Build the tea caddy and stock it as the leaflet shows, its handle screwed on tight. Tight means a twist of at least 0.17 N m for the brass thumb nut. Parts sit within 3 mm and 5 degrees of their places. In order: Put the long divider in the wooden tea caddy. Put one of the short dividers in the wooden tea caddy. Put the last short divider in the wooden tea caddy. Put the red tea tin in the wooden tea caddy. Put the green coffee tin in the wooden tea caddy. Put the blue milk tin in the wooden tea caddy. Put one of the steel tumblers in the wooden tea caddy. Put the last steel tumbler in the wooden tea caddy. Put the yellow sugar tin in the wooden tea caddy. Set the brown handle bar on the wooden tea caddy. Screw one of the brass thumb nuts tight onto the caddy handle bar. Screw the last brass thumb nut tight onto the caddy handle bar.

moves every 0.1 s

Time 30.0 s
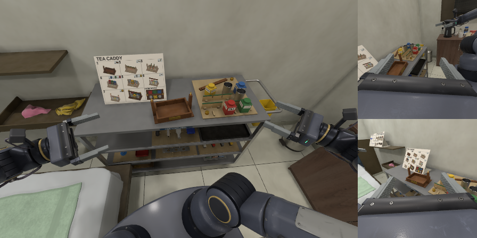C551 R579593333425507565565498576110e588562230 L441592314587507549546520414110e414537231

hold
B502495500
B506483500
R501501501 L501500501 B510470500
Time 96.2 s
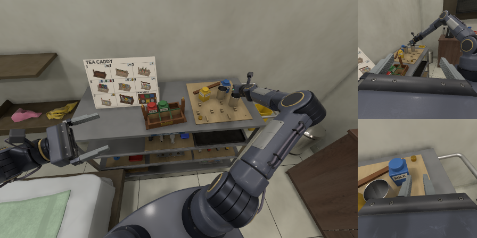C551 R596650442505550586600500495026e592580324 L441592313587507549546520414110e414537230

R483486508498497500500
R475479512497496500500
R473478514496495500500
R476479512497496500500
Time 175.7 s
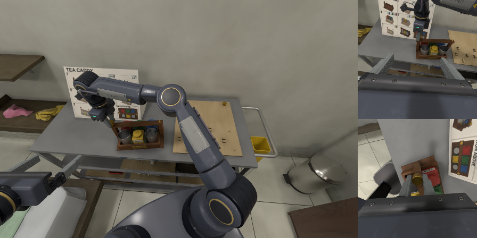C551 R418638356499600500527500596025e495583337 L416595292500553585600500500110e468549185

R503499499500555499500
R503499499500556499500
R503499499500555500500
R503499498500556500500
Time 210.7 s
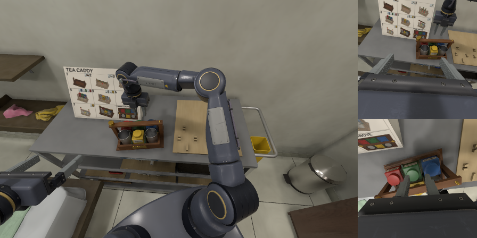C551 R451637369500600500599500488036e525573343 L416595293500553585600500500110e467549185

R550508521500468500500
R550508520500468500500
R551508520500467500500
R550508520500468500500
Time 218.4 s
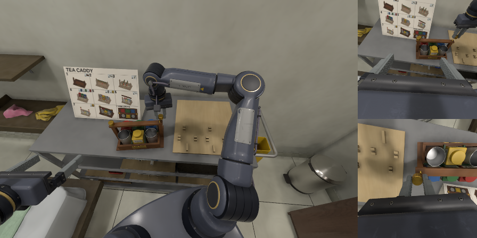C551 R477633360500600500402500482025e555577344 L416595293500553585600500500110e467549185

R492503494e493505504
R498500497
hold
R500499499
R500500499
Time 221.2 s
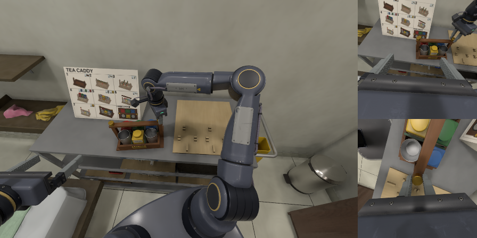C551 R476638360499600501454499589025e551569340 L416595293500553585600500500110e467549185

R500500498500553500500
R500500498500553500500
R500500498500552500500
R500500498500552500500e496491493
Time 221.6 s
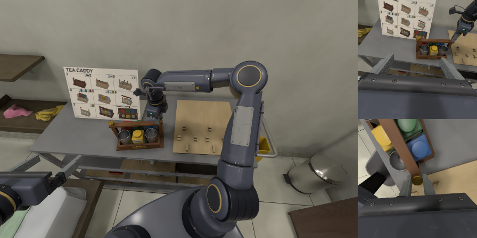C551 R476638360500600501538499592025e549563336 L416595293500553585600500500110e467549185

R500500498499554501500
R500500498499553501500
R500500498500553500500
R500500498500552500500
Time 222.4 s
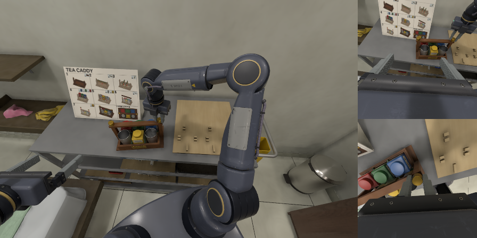C551 R476638360500600501596501471025e544554329 L416595293500553585600500500110e467549185

R500500498500553500500
R500500498500553500500
R500500498500553500500
R499500498500540500514e496496496
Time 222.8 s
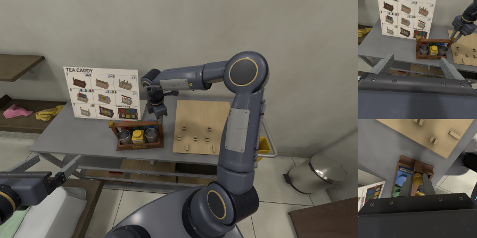C551 R476638360500600501538501407025e540551325 L416595293500553585600500500110e467549185

R499500498500520500511
hold
hold
R500499499
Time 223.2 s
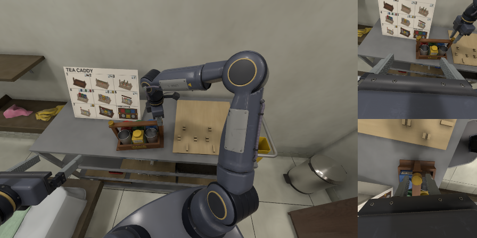C551 R476638359500600501521501402039e540551325 L416595293500553585600500500110e467549185

hold
R501499499500489501500
R501499499500468500500
R501499500500453500500
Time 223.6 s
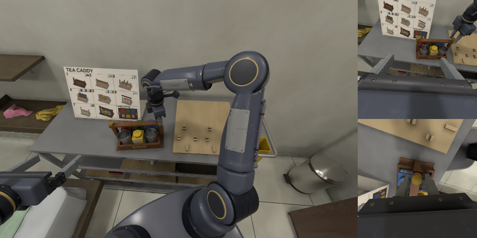C551 R476638359499600501533501406036e541551326 L416595293500553585600500500110e467549185

R500500500500448500500
R500500499500448500500
R500499499501448500500
R500499499501448500500
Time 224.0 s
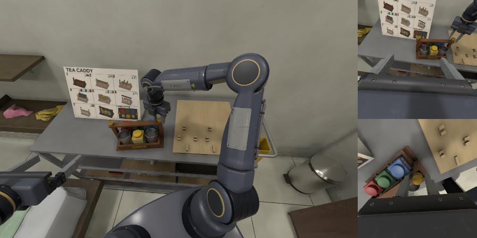C551 R476638359500600501593501463036e544555329 L416595293500553585600500500110e467549185

R501500499500447500500
R501500499500447500500
R500499500500447500500e508513510
R500499499500448500500
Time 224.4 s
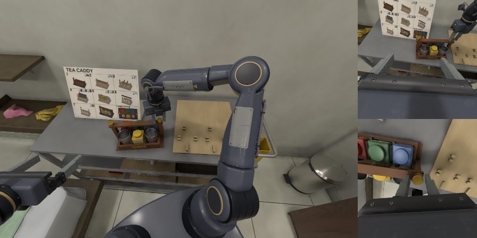C551 R476638359500600500592500540036e547559333 L416595293500553585600500500110e467549185

R501500499500449500500
R501500499501448500500
R500500499501447500500
R500499499500448500500
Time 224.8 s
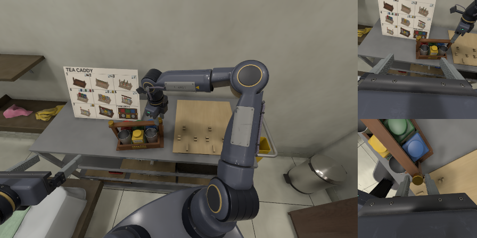C551 R476638359500600501539500592036e549564336 L416595293500553585600500500110e467549185

R500499499500447500500
R501500499500447500500
R500500499500448500500e504515510
R500500500500447500500
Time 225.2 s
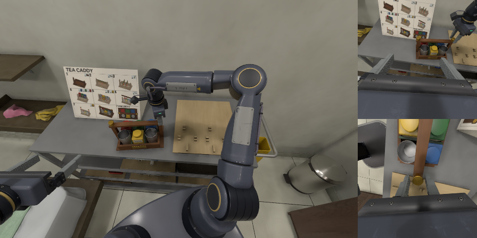C551 R476638359499600500462500593036e551569340 L416595293500553585600500500110e467549185

R500499500501448500500
R501499499501448500500
R501499498500448499500
R500500499500449499500e501516509
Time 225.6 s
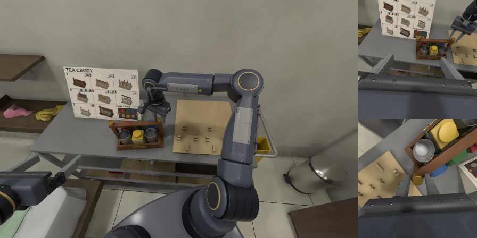C551 R476638359500600500408499540036e552575343 L416595293500553585600500500110e467549185

R500500499500448500500
R500500499500448500500
R500499499501448500500
R500499499501447500500
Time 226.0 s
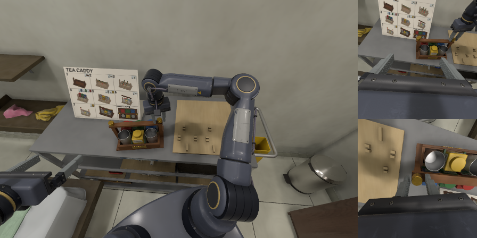C551 R476638359499600500407500464036e553581346 L416595293500553585600500500110e467549185

R501499499500448500500
R501499499500459499500e499512505
R500500499500480500500
R500500499
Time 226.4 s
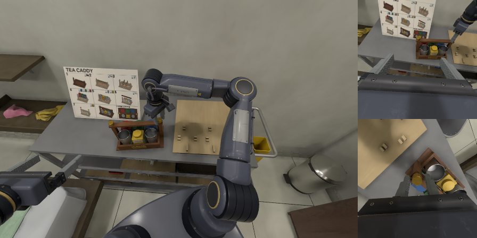C551 R476638359500600500440500420036e553585348 L416595293500553585600500500110e467549185

hold
hold
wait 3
R501500499
hold
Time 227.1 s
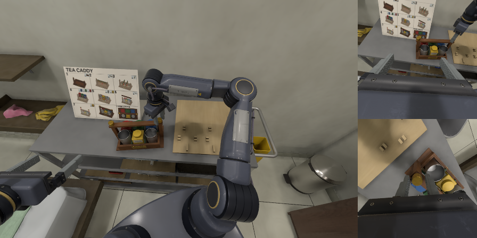C551 R476638359499600500440500420036e553585348 L416595293500553585600500500110e467549185

hold
hold
R500499499
R500498499501500500485
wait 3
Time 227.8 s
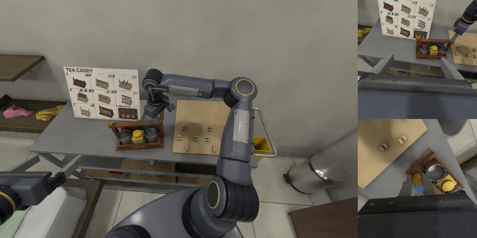C551 R476638360499600501440500420025e553585348 L416595293500553585600500500110e467549185

R500500499500503500500
R500500499500521500500
R500500499499541500496
R500500499499550500500
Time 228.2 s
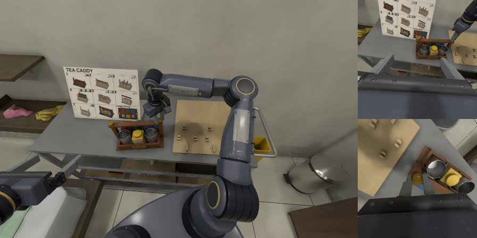C551 R476638360500600501424500434025e553583347 L416595293500553585600500500110e467549185

R500499499500552500500
R500499499500552500500e500489495
R500499499500552500500
R500499499500553500500
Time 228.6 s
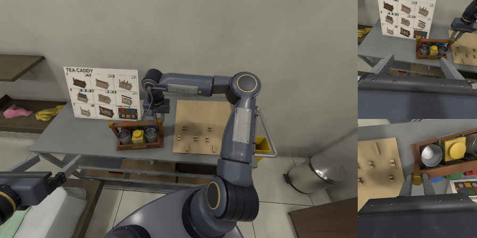C551 R476638359500600500401500516025e553577345 L416595293500553585600500500110e467549185

R501499499500552500500
R501499499500552500500
R501499499500552500500
R501499499500552500500e498489493
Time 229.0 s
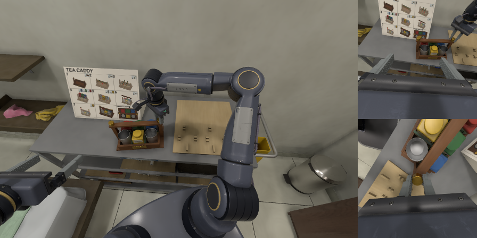C551 R476638359500600500432500574025e552571341 L416595293500553585600500500110e467549185

R501499499500553500500
R501499499500553500500
R501499498500552500500
R501499498500552500500
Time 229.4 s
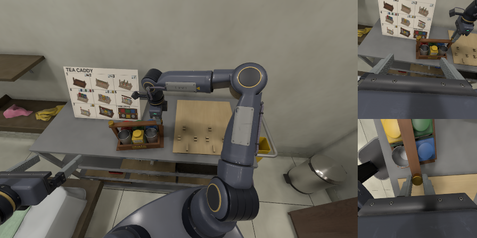C551 R476638360499600501514500599025e550566338 L416595293500553585600500500110e467549185

R501499498500552500500
R501499498500552500500
R501499498499551500500e495491494
R501499498499553500500
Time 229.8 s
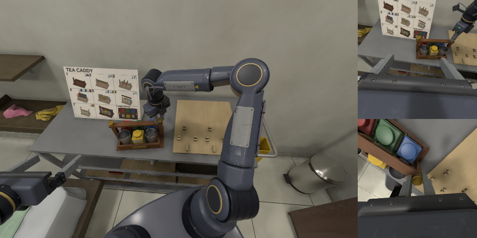C551 R476638360499600501579500561025e548561334 L416595293500553585600500500110e467549185

R501499498500552500500
R501499498500552500500
R501499498499552500500
R500499498499552500500
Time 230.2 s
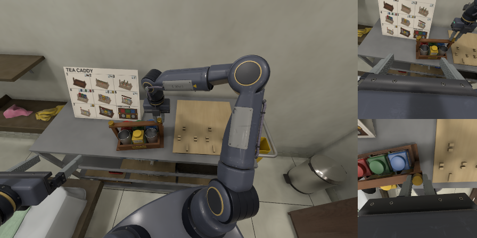C551 R476638360499600501599501489025e545556331 L416595293500553585600500500110e467549185

R500499498500553500500
R500499498500553500500
R500499498500552500500
R500499498500552500500
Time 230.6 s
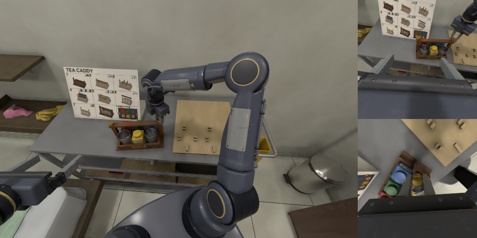C551 R476638360500600501563501422025e542552327 L416595293500553585600500500110e467549185

R500499498500548500515e495495494
R500499498500532500511
hold
hold
